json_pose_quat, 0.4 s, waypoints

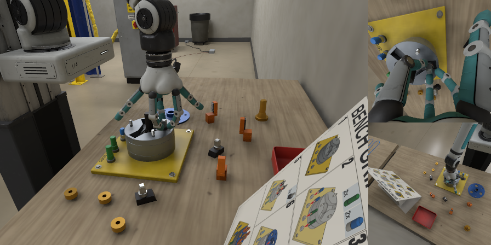R 451 -141 98, 0 0 -100, 44 -90 0, 24, tips 0 -20 146, 110 -35 132, 12 16 147, -12 16 146, -112 -37 129. Base. Camera 626 -697 392, -19 87 -46, 98 20 -4
{"arm": {"position": [0.451, -0.141, 0.098], "rotation": [0.000, -0.974, -0.226, 0.001], "gripper": 0.024, "thumb": [0.000, -0.020, 0.146], "index": [0.110, -0.035, 0.132], "middle": [0.012, 0.016, 0.147], "ring": [-0.012, 0.016, 0.146], "little": [-0.112, -0.037, 0.129]}, "base": [0.000, 0.000, 0.000]}

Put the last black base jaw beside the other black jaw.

{"arm": {"rotation": [0.000, -0.975, -0.222, 0.001], "gripper": 0.011, "thumb": [0.000, -0.013, 0.146], "index": [0.113, -0.036, 0.128], "middle": [0.007, 0.010, 0.147], "ring": [-0.008, 0.011, 0.146], "little": [-0.113, -0.037, 0.129]}}
